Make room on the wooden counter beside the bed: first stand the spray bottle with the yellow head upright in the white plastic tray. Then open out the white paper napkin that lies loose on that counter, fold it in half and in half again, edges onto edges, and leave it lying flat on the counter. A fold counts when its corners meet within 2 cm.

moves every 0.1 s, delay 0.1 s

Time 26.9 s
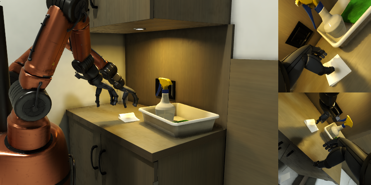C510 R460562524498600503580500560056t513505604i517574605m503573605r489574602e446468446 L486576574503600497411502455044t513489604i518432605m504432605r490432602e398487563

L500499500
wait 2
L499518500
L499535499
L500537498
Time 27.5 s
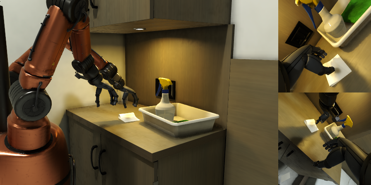C510 R460562524498600503580500560056t513505604i517574605m503573605r489574602e446468446 L486579574503600498411502455044t513489604i518432605m504432605r490432602e399488563

L500529499
L499520500
L499512499500501500500
L494506497500506500500
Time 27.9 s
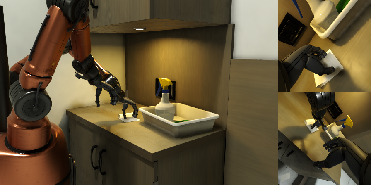C510 R460562524498600503580500560056t513505604i517574605m503573605r489574602e446468446 L486592574503600497411502455044t513489604i518432605m504432605r490432602e405494564

L488502497500512500500
L484500498500515500500
L484500498500515500500
L484500498500515500500
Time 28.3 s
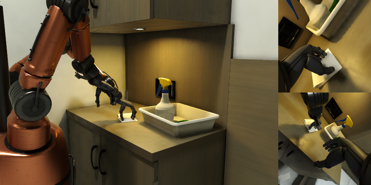C510 R460562524498600503580500560056t513505604i517574605m503573605r489574602e445468446 L482593573503600497405502468043t513488604i518432605m504432605r490432602e401494567

L484500497500515500500t499501500
L485500498500515500500
L485500498500515500500
L485500498500515500500t500502501
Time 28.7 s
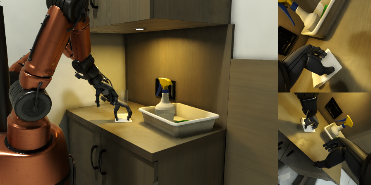C510 R460562524498600503580500560056t513505604i517574605m503573605r489574602e446468446 L475593572502600497400502491044t513488604i518432605m504432605r490432602e396493570

L485500497500515500500
L485500497500515500500
L485501497500515500500
L485501498499514500500t500501500
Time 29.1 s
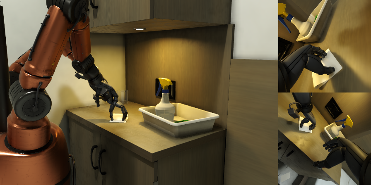C510 R460562524498600503580500560056t513505604i517574605m503573605r489574602e446468446 L469593571501600497401502513044t512489605i518432605m504432605r490432602e393491571

L484501498499514500500e492501505
L484502498500515500500e492502506
L484502498500515500500
R500499500 L485502498500515500500t500502499
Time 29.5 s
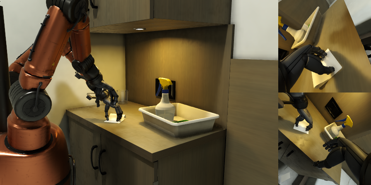C510 R460562524498600503580500560056t513505604i517574605m503573605r489574602e445468446 L462593569501600496406502535043t512488605i518432605m504432605r490432602e390491572

L485501498500515500500
L485501498500515500500t501503499
L485501498499515500500t501503500
L485501498499515500500e502499498
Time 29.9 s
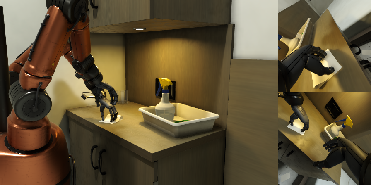C510 R460562524498600503580500560056t513505604i517574605m503573605r489574602e445468446 L456593568500600497417502555044t512489604i518432605m504432605r490432602e388491573

L485501497500514500500e505497495
L485500497500514500500e505497495
L485500497500515500500
L485500497500515500500t501501501
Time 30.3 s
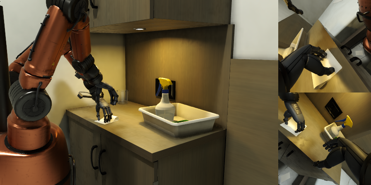C510 R460562524498600503580500560056t513505604i517574605m503573605r489574602e445468446 L449593567499600496431502572045t512490604i518432605m504432605r490432602e389489571

L486496497500514500500t501500501e503496494
L491479500500509500500
L497463506t500499500
L497464523500498500500t499498500
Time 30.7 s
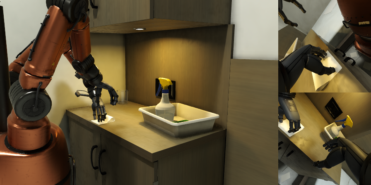C510 R461562524498600503580500560056t513505604i517574605m503573605r489574602e445468446 L444590567498600497446502584046t513491605i518432605m504432605r490432602e389487569

R498501502 L495477539501495500500
R494507517 L494487548501494500500
R488514532501500500500 L494492550501495500500
R484518538 L494492551501495500500e504511510
